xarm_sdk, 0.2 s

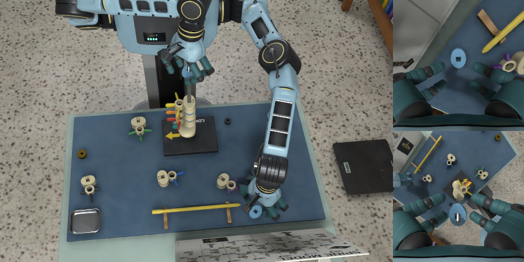R 391 33 330, 14 -14 -98, -70 -71 0, 38, tips 19 -27 111, 19 27 111, -19 27 111, -19 -27 112. L 634 229 43, 0 0 -100, -74 -67 0, 41, tips 19 29 113, 19 -29 113, -19 -28 113, -19 28 113. Base. Camera 1106 1 1219, -53 5 -85, 8 100 1
right.set_servo_cartesian([390.7, 33.0, 330.0, -180.0, -11.6, -44.5])
right.set_gripper_position(289)
right.move_thumb(18.6, -27.2, 111.5)
right.move_index(18.6, 27.0, 111.3)
right.move_middle(-18.6, 27.0, 111.3)
right.move_ring(-18.6, -27.4, 111.7)
left.set_servo_cartesian([634.4, 229.1, 42.5, 179.9, -0.2, -48.0])
left.set_gripper_position(314)
left.move_thumb(18.5, 29.0, 113.2)
left.move_index(18.6, -28.5, 113.0)
left.move_middle(-18.6, -28.3, 113.0)
left.move_ring(-18.6, 28.4, 113.5)
base.move(0.0, 0.0, 0.0)

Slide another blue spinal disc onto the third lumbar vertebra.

right.set_servo_cartesian([391.8, 32.2, 334.4, -180.1, -29.3, -44.4])
right.set_gripper_position(288)
right.move_thumb(18.6, -27.1, 111.3)
right.move_index(18.6, 26.8, 111.4)
right.move_middle(-18.6, 28.0, 111.9)
right.move_ring(-18.6, -27.3, 111.8)
left.set_servo_cartesian([634.4, 229.4, 42.3, 180.0, -0.2, -48.0])
left.move_thumb(18.5, 29.0, 113.1)
left.move_index(18.6, -28.4, 113.4)
left.move_middle(-18.6, -28.4, 113.1)
left.move_ring(-18.6, 28.5, 113.4)
base.move(0.2, 0.0, 0.0)
